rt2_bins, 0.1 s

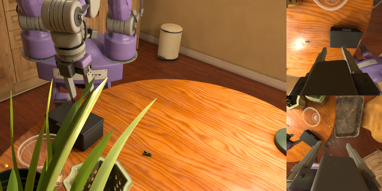R 535 -213 362, 0 0 -100, 0 -100 0, 80. L 477 37 181, -18 13 -97, -51 -86 -2, 49. Camera 1129 85 600, -83 15 -53, 13 99 9

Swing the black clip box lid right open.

0 127 124 128 128 128 128 0 128 113 119 129 131 120 99
